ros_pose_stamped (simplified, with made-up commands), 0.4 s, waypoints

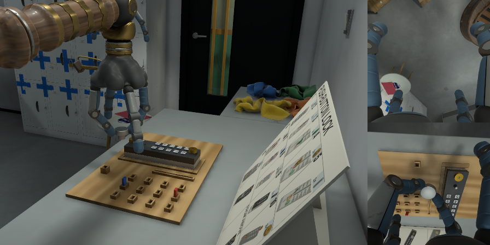R 646 -63 119, -1 0 -100, 84 54 -1, 27, tips 0 -24 178, 116 0 177, 0 23 178, -117 0 177. L 490 543 284, 0 0 -100, 0 -100 0, 195, tips 0 110 179, 110 0 179, 0 -110 179, -110 0 179. Camera 839 -767 402, -5 94 -34, 100 7 3
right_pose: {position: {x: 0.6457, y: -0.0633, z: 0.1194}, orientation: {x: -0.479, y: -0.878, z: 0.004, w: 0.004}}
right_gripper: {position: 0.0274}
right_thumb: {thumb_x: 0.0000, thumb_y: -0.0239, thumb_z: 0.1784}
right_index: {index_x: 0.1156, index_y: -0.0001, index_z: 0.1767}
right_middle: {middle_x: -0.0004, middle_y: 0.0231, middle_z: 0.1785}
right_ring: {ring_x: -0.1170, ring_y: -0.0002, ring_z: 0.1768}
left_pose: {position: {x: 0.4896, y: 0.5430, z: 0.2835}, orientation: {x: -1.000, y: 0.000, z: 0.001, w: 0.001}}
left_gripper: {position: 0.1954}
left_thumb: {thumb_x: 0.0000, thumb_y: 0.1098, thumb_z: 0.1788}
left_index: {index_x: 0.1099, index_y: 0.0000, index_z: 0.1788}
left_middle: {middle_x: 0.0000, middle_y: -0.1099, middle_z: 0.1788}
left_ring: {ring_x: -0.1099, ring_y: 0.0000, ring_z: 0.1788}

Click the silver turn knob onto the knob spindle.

right_pose: {position: {x: 0.6834, y: 0.0037, z: 0.1178}, orientation: {x: -0.479, y: -0.878, z: 0.000, w: 0.001}}
right_gripper: {position: 0.0124}
right_thumb: {thumb_x: 0.0000, thumb_y: -0.0125, thumb_z: 0.1729}
right_index: {index_x: 0.1152, index_y: 0.0000, index_z: 0.1769}
right_middle: {middle_x: -0.0005, middle_y: 0.0056, middle_z: 0.1690}
right_ring: {ring_x: -0.1164, ring_y: -0.0002, ring_z: 0.1770}
left_pose: {position: {x: 0.4894, y: 0.5434, z: 0.2836}, orientation: {x: -1.000, y: 0.000, z: 0.001, w: 0.000}}
